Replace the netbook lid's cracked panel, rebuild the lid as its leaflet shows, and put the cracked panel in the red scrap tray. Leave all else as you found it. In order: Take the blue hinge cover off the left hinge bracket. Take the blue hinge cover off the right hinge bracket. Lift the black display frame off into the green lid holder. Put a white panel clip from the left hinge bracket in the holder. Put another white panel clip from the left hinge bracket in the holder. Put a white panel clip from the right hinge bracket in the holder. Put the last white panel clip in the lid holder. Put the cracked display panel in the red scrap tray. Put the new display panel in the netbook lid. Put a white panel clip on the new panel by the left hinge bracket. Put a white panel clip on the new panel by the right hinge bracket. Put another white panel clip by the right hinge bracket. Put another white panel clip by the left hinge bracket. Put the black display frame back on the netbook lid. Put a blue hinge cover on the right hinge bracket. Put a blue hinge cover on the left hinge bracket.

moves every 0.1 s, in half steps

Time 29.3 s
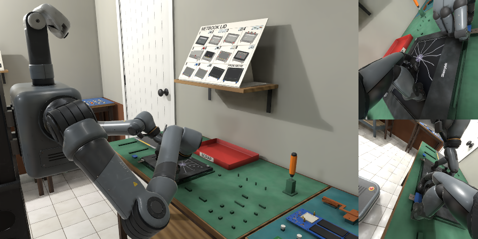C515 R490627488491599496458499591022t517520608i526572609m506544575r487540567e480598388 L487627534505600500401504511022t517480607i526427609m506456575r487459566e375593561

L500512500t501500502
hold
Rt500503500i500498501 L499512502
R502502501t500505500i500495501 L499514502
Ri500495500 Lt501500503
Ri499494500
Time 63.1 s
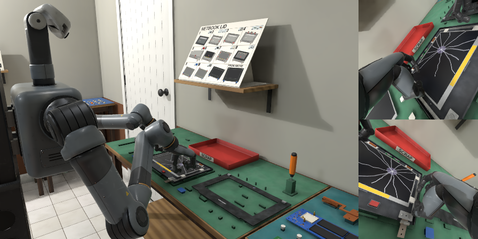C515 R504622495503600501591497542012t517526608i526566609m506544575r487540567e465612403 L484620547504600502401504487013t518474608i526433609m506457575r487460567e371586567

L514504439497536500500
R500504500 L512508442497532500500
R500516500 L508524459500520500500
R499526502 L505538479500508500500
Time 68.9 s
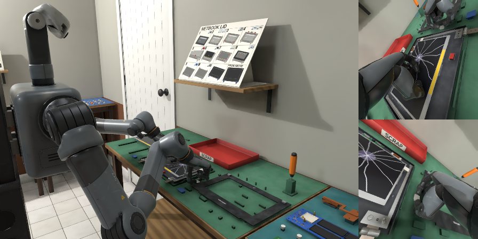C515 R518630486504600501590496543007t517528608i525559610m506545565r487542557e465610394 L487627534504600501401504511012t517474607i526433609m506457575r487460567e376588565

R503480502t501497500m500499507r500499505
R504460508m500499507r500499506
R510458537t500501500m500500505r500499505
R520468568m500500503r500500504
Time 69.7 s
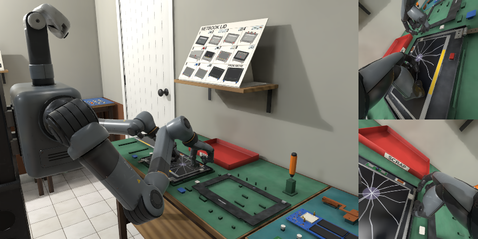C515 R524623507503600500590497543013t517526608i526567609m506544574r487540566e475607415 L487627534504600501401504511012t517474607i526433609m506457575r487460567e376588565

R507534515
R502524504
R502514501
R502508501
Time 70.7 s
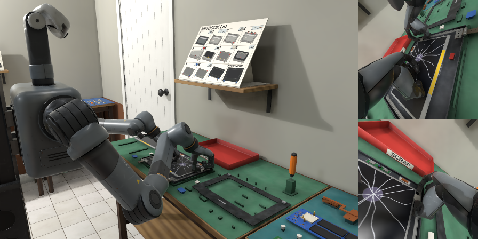C515 R524629508504600501590496543012t517526608i526566609m506544574r487540567e474608415 L487627534504600501401504511012t517474607i526433609m506457575r487460567e376588565

R502504501 L499516502
Rt500503500i500495500
Ri499495500 Lt501500502
Rt500496500i499495500
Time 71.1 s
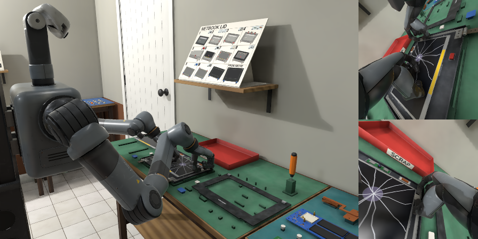C515 R524629508504600501590496543005t517531607i525560609m506544574r487540567e474608415 L487627534504600501401504511012t517474607i526433609m506457575r487460567e376588565

Rt500496500i499495500
Ri499495500
Ri500499500
Rt501503499i500498498r500500499 Li500501501
Rt501504499i500497497m500500498r500500498
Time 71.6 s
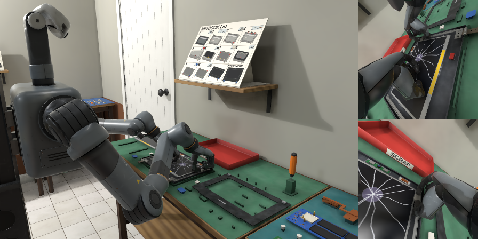C515 R524629508504600501590496542006t517527607i525557609m506544574r487540567e474608415 L487627534504600501401504511012t517473607i526433609m506457575r487460567e376588565

R502502501t501504499m500500497r500500497
R502500501i500496498
Rt500503499i500495498m500500498r500500498
R502498501t500504499i500494498m500500498r500501498
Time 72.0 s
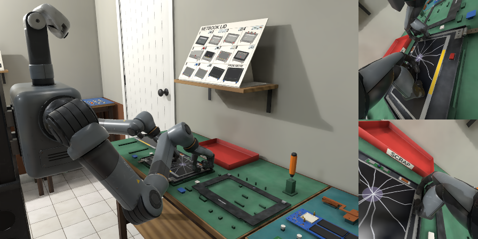C515 R524629508504600501590496543004t518530607i525557609m506544571r487540563e474608415 L487627534504600501401504511012t517474607i526434609m506457575r487460567e376588565

Rt500505499i499493497m500500498r500501498 Li500499500
R502496501t500506498i499492496m500500498r500501498
R502494501t500507497i499491495m500500498r500500498
R502494501t500508497i499490495m500500498
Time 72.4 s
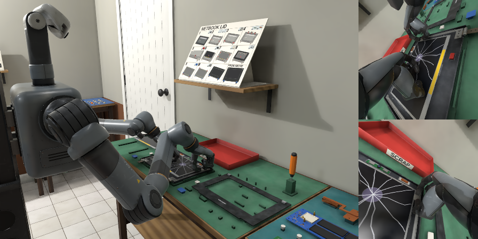C515 R524628508504600501590496542003t517530608i525556610m506544569r487541561e474608416 L487627534504600501401504511012t518473607i526434609m506457575r487460567e375588565

R502490501t501509496i499489494m500501498r500500498
R500492500t502510496m500501498
R504486495t502508497i500492495m500500497r500501498e511494495
R511480485t501507497m500500497r500501498 L500512503t500501502
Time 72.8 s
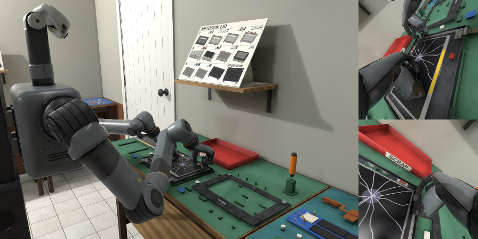C515 R525625507504600501590496543004t517530608i525555610m506544566r487542559e475607415 L487627534504600501401504511012t518473607i526434609m506457575r487460567e375588565

R526484464i499493496r500501498 L500498503497494498500
R536496447m500501498 L500478507495486496500
R531516446 L499462519492476494500
R523528458r500500499 L497460532489470492500
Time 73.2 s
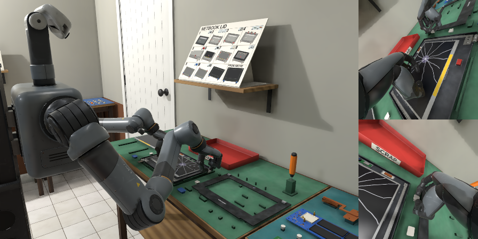C515 R531626497503600501590497543004t517530608i525555610m506545563r486543557e475607408 L487621537507600496400507498013t517474608i526433609m506457575r487460567e374589565

R512532477t502507497 L498472548489468492500t500500499
R504528495 L499484556489468492500
R502518501 L500490559489470492500e477500498
R500506500 L500492559489470492500
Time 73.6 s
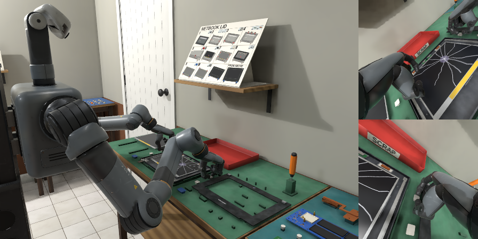C515 R532630495503600501590497543004t517530608i525555610m506545563r486543556e474608405 L487617549516598490404512473013t518474608i526433609m506457575r487460567e368589564

L498492558489468492500
L499494556489470492500
L499494549490474493500
L499494539492478494500
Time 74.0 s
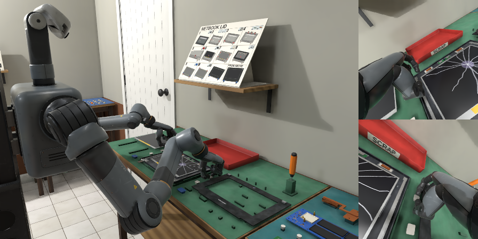C515 R532630495504600501590497543004t517530608i525555610m506545563r486543556e473608405 L487616560524596485413514453013t518474608i526433609m506457575r487460567e365591562

L499498522495488496500
L501500506498496499500
hold
hold
hold
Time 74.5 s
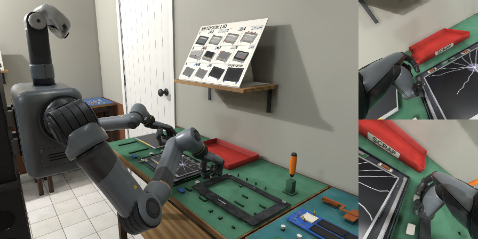C515 R532630495504600501590497543004t517530608i525555610m506545563r486543556e473608405 L487616562525596485415514449013t518474608i526433609m506457575r487460567e364592562

hold
hold
R498500499
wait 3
R501502498t501504499i500496498
Rt501500500i500499500
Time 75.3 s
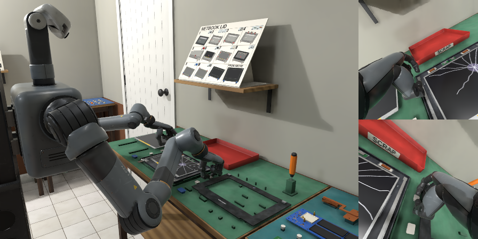C515 R532630495504600501590496543004t517530608i525555610m506545563r486543556e473608405 L487616562525596485415514449013t518474608i526433609m506457575r487460567e365592562

Rt500499500i500501500
R500504500t500498500i500502500
Rt499497500i500503500
R500498500t500496500i501504500
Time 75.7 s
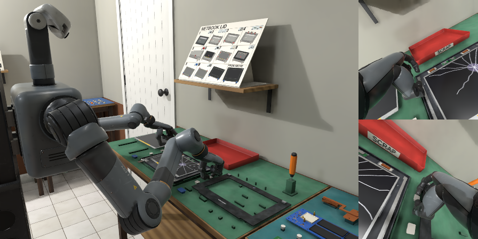C515 R532631495503600501590497543007t517528608i525557610m506545563r486543556e473608405 L487616562525596485415514449013t518474608i526433609m506457575r487460567e365592562

R500486500t500493500i501511499m500499504r500499504
R500472500t500497500i501509499m500498507r500498506
R500468500t500501500m500498507r500498508
R500472500i500501500m500500507
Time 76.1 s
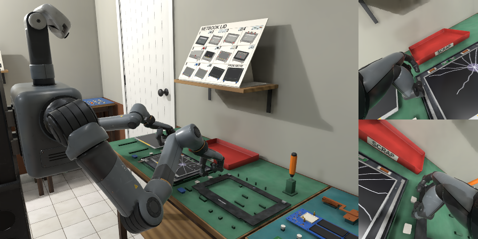C515 R532626495504600501590496542015t517523608i526567609m506543569r487541562e474607405 L487616562525596485415514449013t518474608i526433609m506457575r487460567e365592562

R499482502r500500504
Rm500501504
R500500500t500501500r500500502
hold
hold
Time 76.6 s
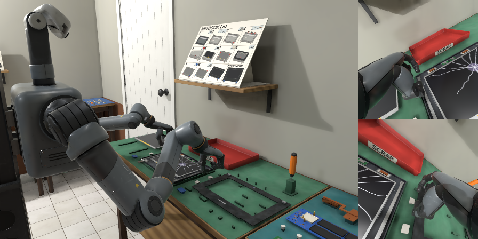C515 R532624495504600501590497543013t517526608i526566609m506544575r487540567e475607406 L487616562525596485415514449013t518474608i526433609m506457575r487460567e365592562

Lt499502504i500496506
Lt499512512i501484514
Lt499523516i502470515
Lt501530511i503470509
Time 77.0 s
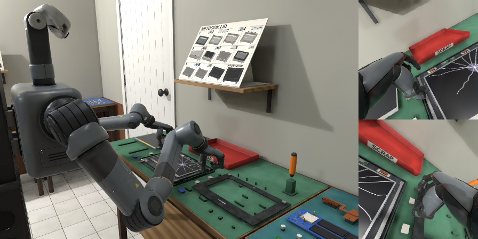C515 R532624495504600501590497543013t517526608i526566609m506544575r487540567e475607406 L487616562525596485415514449040t516490622i527410625m506457575r487460567e365592562

Lt501528503i502478501
Li501490498
hold
hold
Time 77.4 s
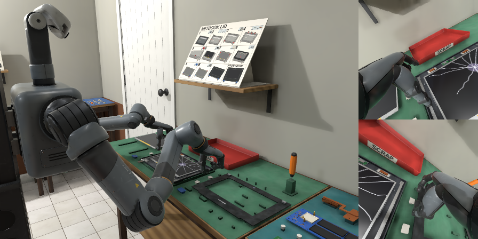C515 R532624495504600501590497543013t517526608i526566609m506544575r487540567e475607406 L487616562525596485415514449069t517512622i529398625m506457575r487460567e365592562

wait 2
Rt500499501i500502502
Rt500493509i501510511
Rt500480515i502525516
Rt500467513i503533512
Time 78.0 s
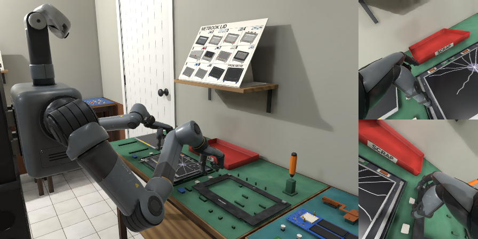C515 R532624495504600501590497543034t517514620i527584624m506544575r487540567e475607406 L487616562525596485415514449069t517513622i529398625m506457575r487460567e365592562

Rt500471506i502528503
Rt500481500
Rt500491498
hold
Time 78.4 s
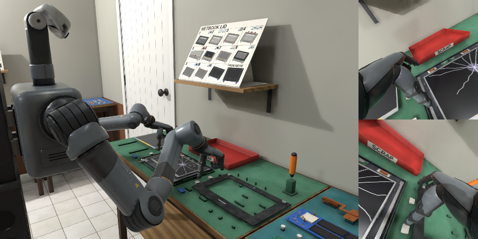C515 R532624495504600501590497543069t517489622i529605624m506544575r487540567e475607406 L487616562525596485415514449069t517513622i529398625m506457575r487460567e365592562

hold
hold
R495488506508494503500t500509502i500497501 L500504500t500491501i500502500
R489480512516486504500t500515502i499492501 L500508500t499485501i499507500
